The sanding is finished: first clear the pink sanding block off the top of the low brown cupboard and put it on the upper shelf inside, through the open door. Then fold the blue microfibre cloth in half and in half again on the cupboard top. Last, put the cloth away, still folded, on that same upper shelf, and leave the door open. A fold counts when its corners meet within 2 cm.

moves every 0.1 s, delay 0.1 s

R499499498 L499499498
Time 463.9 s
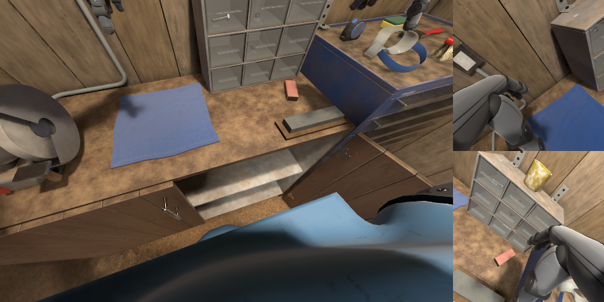C558 R575523350500600500470500595096t517487622i529606624m506607625r482607621e630501271 L442524348500600500531500405096t517513622i529394623m506393625r482393621e395505275

L499500499
R500500499e500495501 Le500499500
Re502492501 Le500495498
Re502490501 Le499493497
R499499498e502489500 Le499494498
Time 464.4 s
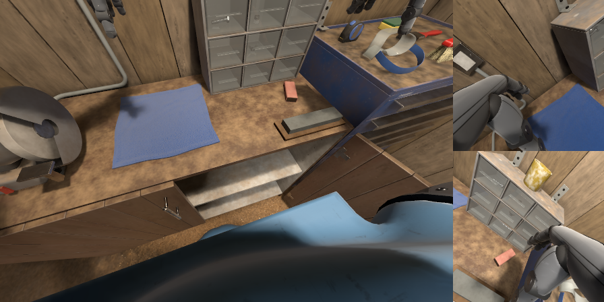C558 R574527352500600500470500595096t517487622i529606623m506607625r482607621e630503272 L441527349500600500530500405096t517513622i529394623m506393625r482393621e394506275

R499499498e502489500 Le500494498
R499498498e502491500 L499499499e500494498
Re501493501 L499498498e500495498
hold
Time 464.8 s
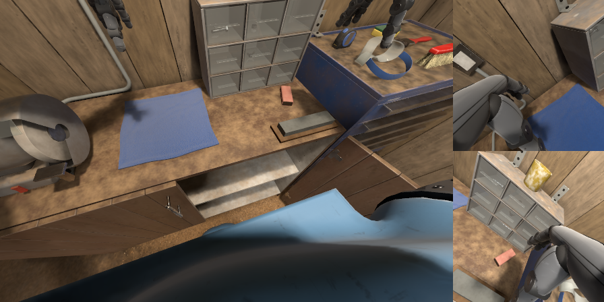C558 R574533354500600499470500595096t517487622i529606623m506607625r482607621e631505274 L440534352500600500531500405096t517513622i529394623m506393625r482393621e393510277

hold
hold
hold
hold
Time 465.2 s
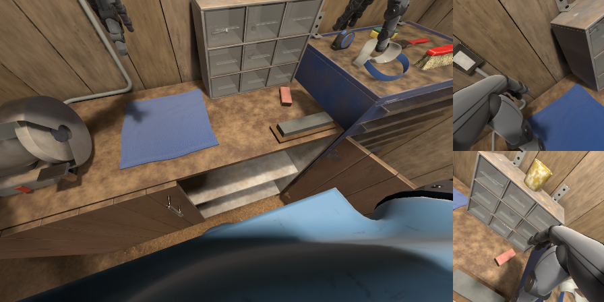C558 R573534354500600499470501595096t517487622i529606623m506607625r482607621e631506274 L440534352500600500531500405096t517513622i529394623m506393625r482393621e393510277

R499502500501498500500t500502501i500498501m500498500r500498500 L500498498
R498507504501495499500t500504501i500496501m500495500r500495500
R497516508501490498500
R496523512502486498500t500504501i499495501m500495500r500495500
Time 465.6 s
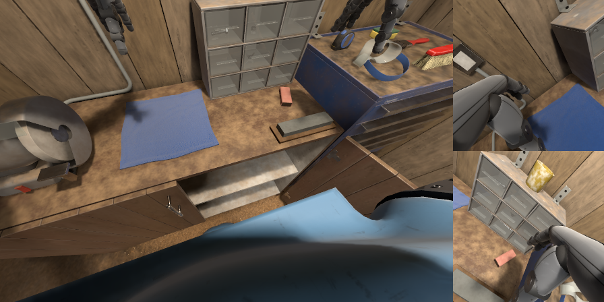C558 R573537356501600501464500593096t517490623i529603624m506604625r482603621e631508276 L440534352500600500531500405096t517513622i529394623m506393625r482393621e393510277

R496528515503484498500t500505501i500495500m500495500r500495500
R496530517503483498500t500506501i500498500m500499500
R495530517503482497500t500514502i500495501m500498500
R495530516503482497500t500503500i500499500
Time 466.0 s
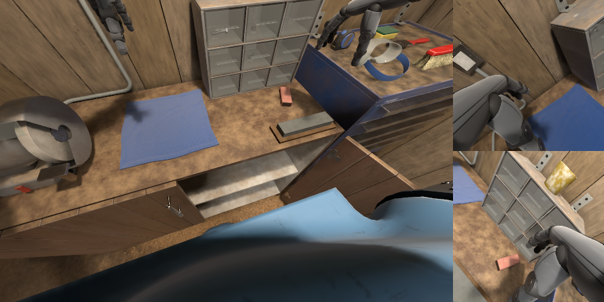C558 R571550364504600504442499581086t517496624i528598625m506600625r483598621e630514282 L440534352500600500531500405096t517513622i529394623m506393625r482393621e393510277

R495530516504482498500t500507501i500494501m500496500
R495530517504482498500t500494499i500501499m500499500
R495530517503482498500
R495530517503482498500
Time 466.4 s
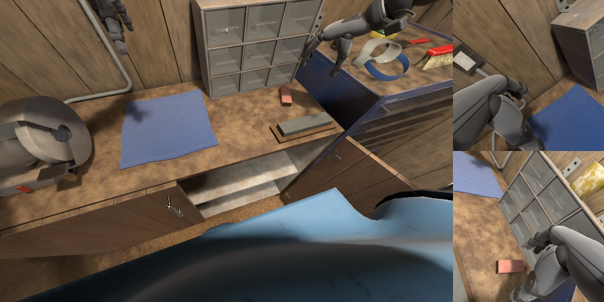C558 R569565372506599510421498561079t517500625i528595625m506597625r483598621e626513290 L440534352500600500531500405096t517513622i529394623m506393625r482393621e393510277

R495531517504482497500
R494531516504482497500
R493531516503482498500
R492532515502482499500
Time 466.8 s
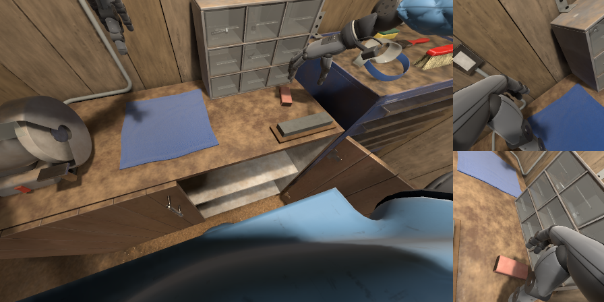C558 R567579381506599516407499537084t517496624i528597624m506598625r483598621e619515301 L440534352500600500531500405096t517513622i529394623m506393625r482393621e393510276

R490531513501484499500
R489527510501486499500
R491519506501490500500
R494511503501494500500
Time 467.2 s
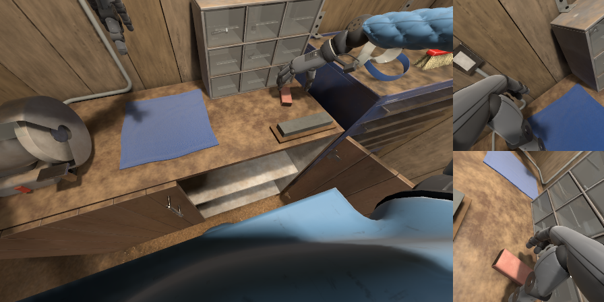C558 R563593387503598518401500515084t517496624i528597624m506598625r483598621e612521311 L441534352500600500531500405096t517513622i529394623m506393625r482393621e393510276

R497503500501497500500
hold
hold
hold
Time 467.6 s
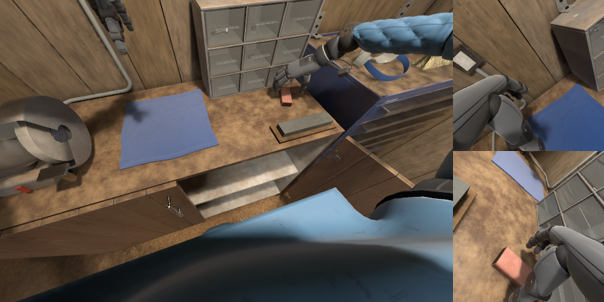C558 R562595388502598519401500511084t517496624i528597624m506598625r483598621e611521312 L440534352500600500531500405096t517513622i529394623m506393625r482393621e393510276

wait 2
R500497498
R500496498
hold
R499498498
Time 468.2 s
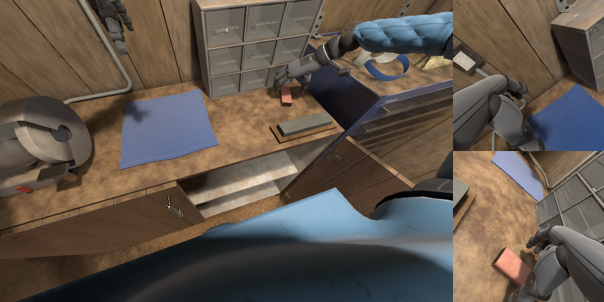C558 R562594387502598519401500511084t517496624i528597624m506598625r483598621e611521312 L441534352500600500531500405096t517513622i529394623m506393625r482393621e393510276

hold
Ri500498500m500499500r500499500
R499500498500501500500t500506500i499492500m500493500r501494500
R499504499t500511500i499494500m500488500r501489500
R499509499500503500500i499494500m500494500r501490500
R499513500500504500500t500503499i500495500m500495500r500495500
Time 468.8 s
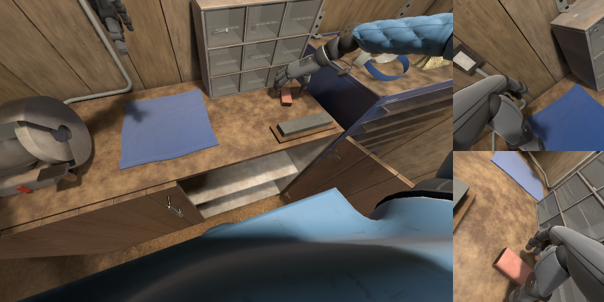C558 R562596388502598519401500512070t517504624i528590624m506589625r484590621e611522312 L441534352500600500531500405096t517513622i529394623m506393625r482393621e393510276

R499513499500504500500t500499500i500498500m500499500r500498500
R499509499500503500500t500507500i500495500m500496500
R499504499t500501500i500499500m500499500
R499500499t500508500i500495500m500498500
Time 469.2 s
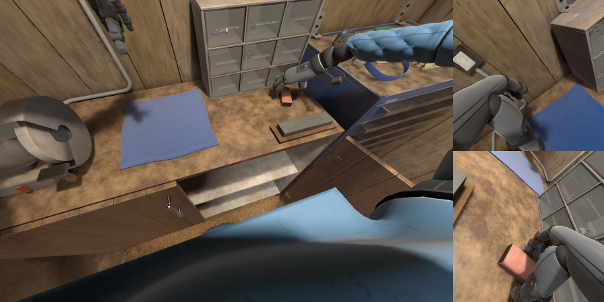C558 R562602388503598518402500518061t517508624i527586625m506586625r484586621e610524313 L441534352500600500531500405096t517513622i529394623m506393625r482393621e393510276

Rt500498500i500501500m500501500
Ri500501500m500501500
Rt499500500i500498500m500499500r500499500
Rt500507500i499492500m500493500r501493500
Rt500511500i499488500m500488500r501488500
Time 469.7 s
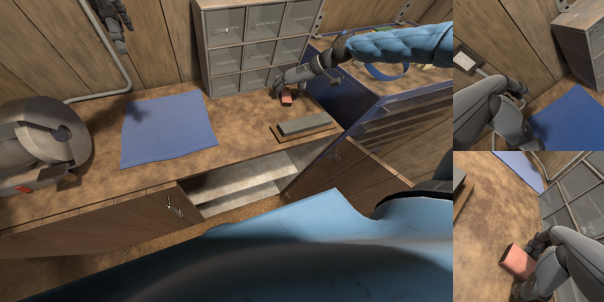C558 R561602388503598518402500517056t517510624i527582625m506585625r484585621e610524313 L441534352500600500531500405096t517513622i529394623m506393625r482393621e393510276

Rt500511500i499488500m500488500r501488500
Rt500510500i500495500m500489500r501489500
Rt500498500i500501500m500495500r500495500
Rt501509498i500495499m500498499r500498499
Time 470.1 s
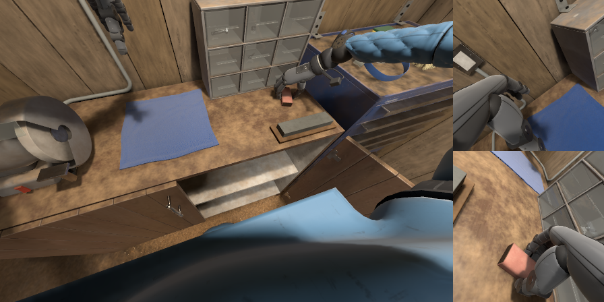C558 R561602388503598518402500517040t517517624i526574625m506574625r485573622e610524313 L441534352500600500531500405096t517513622i529394623m506393625r482393621e393510276

Rt502526494i499486497m500495498r500496499
Rt503540486i498479494m500491496r500495499
Ri498479494m500490496
Rt504539486i498476493m500487496
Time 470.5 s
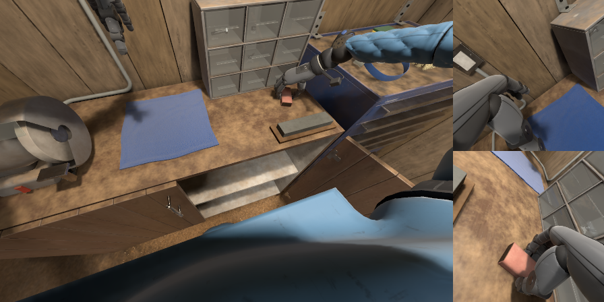C558 R562602388503598518402500518037t517520623i526573624m506574624r485573621e610524313 L441534352500600500531500405096t517513622i529394623m506393625r482393621e393510276

hold
Rt503536488i498477494
Rt503533490i498479495m500489497
R500493498t502529491i499482495m500490497r500496499
R500487497t502527493i499484496m500491498
R500475494t502524494i499485497m500492498
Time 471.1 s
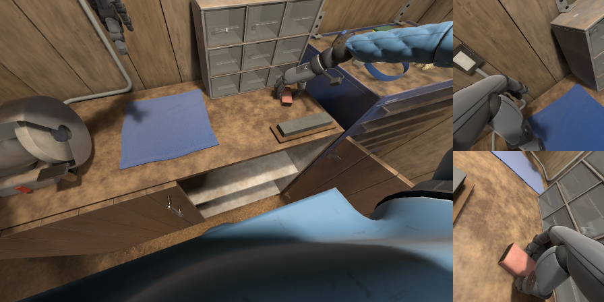C558 R562600388503598518402500518037t517519624i526572625m506574625r485573621e611523312 L441534352500600500531500405096t517513622i529394623m506393625r482393621e393510276

R501462491t502523495i499486497r500497499
R503459481500496499500t502522495
R506466467500492499500i499487497m500493498
R508478456500488500500t502524494i499486497r500498500
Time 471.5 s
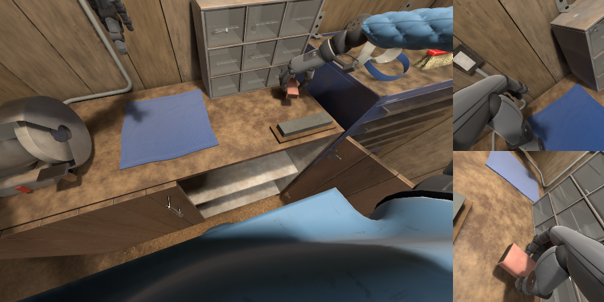C558 R563586382503598519401500513037t517519624i526572625m506573625r485573621e618518304 L441534352500600500531500405096t517513622i529394623m506393625r482393621e393510276

R509490450500484500500t502526493i499485496m500492497
R510497447499483500500t502528493i499484496r500497500
R510499446499483500500t503529492i499483495m500491497
R509499446499483500500t503530492r500496499
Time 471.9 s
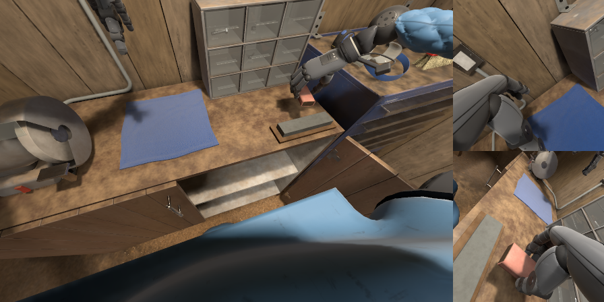C558 R567582360498598519400500490037t516519624i526572625m506573625r485573621e630528289 L440534352500600500531500405096t517513622i529394623m506393625r482393621e393510276

R509499446499483500500
R510499446499482499500
R510499446499482499500
R509500446499483500500
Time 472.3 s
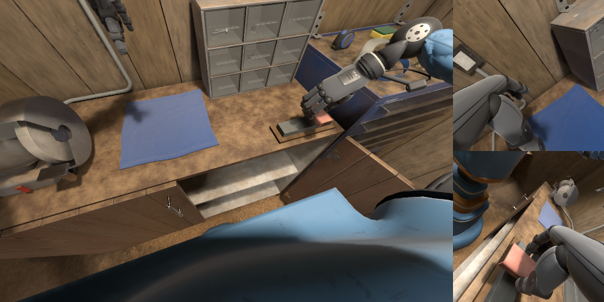C558 R571582337494598518407501464037t516519624i526572625m506573625r485573621e634547275 L440534352500600500531500405096t517513622i529394623m506393625r482393621e393510277

R508502446499484500500
R503510449499487499500e499526471
R496521454499491499500e497523471
R487532465499498500500e496521472
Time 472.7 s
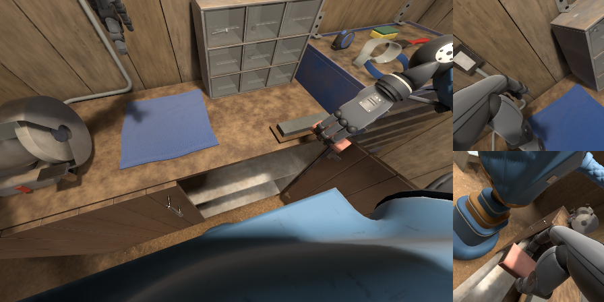C558 R573586315491598517416501446037t516519624i526572624m506573625r485573621e633562261 L440534352500600500531500405096t517513622i529394623m506393625r482393621e393510277

R480539478499505500500
R477543486499509500500
R476544491500510500500
R475544492500511500500
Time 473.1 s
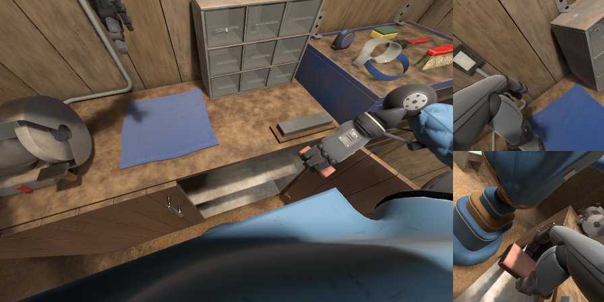C558 R564604306492598516412501453037t516519624i526572624m506573625r485573621e631568253 L440534352500600500531500405096t517513622i529394623m506393625r482393621e393510277

R475544492500511501500
R475544492501511501500
R475545493501511500500
R475545493500511500500
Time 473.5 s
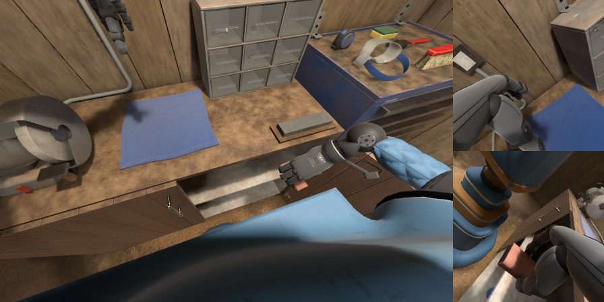C558 R554625303495598518405501468037t516519624i526572624m506573625r485573621e628575250 L440534352500600500531500405096t517513622i529394623m506393625r482393621e393510277

R475545493500512501500e478531487
R475544493501512501500e472534482
R475544493501511500500e469533481
R474544494500511500500e466532482
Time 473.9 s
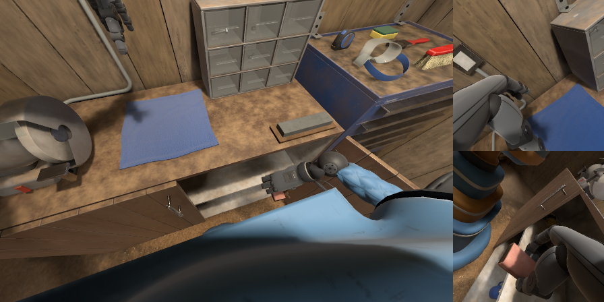C558 R543646301498598518401501485037t516519624i526572624m506573625r485573621e616589242 L440534352500600500531500405096t517513622i529394623m506393625r482393621e393510277

R472544495500511500500
R470541498501511500500
R466537503501510501500
R462533509500509501500t504529492i499484496r500497500
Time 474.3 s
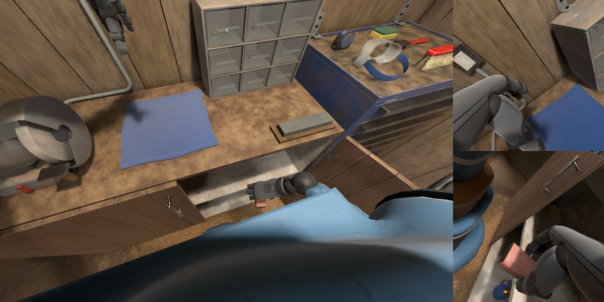C558 R530665300501598519400501502037t516519624i526572624m506573625r485573621e599602237 L440534352500600500531500405096t517513622i529394623m506393625r482393621e393510277

R460528513500508500500e451525504
R458521517501507500500e450522508
R456516521501506500500e455518517
R455513523500505500500e465513530
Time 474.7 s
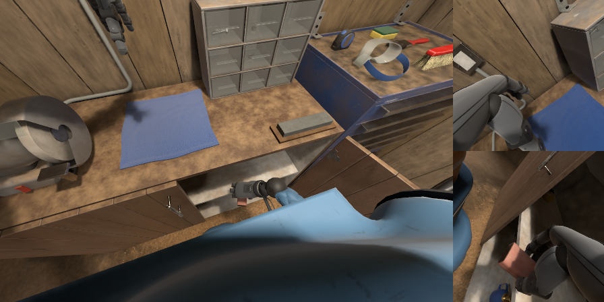C558 R511678307503598518401500514037t517519624i526572625m506573625r485572621e578612241 L440534352500600500531500405096t517513622i529394623m506393625r482393621e393510277

R456512524500505500500e473509539
R457512524501505500500e474505542
R457513523501505501500e472502543
R464515521500504501500e474499539
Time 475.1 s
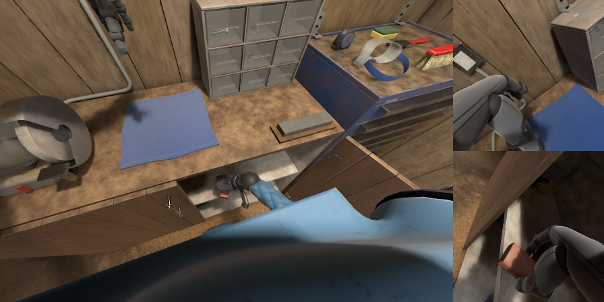C558 R491684318505598518402501521037t517519624i526572625m506573625r485572621e565614259 L441534352500600500531500405096t517513622i529394623m506393625r482393621e393510277

R475518517500503500500e475498529
R487519511e480498518
R495518506
R499513503
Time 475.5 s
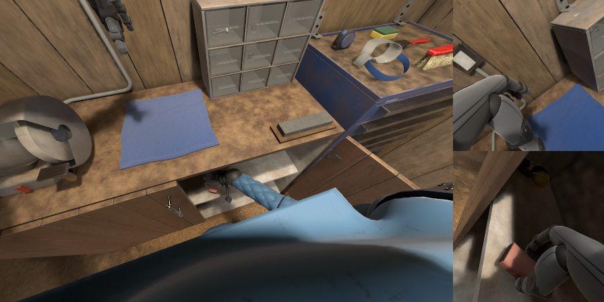C558 R482693324506598518403501525037t517519624i526572625m506573625r485572621e557613268 L441534352500600500531500405096t517513622i529394623m506393625r482393621e393510277

R500507502
R500503500
R501502500
hold
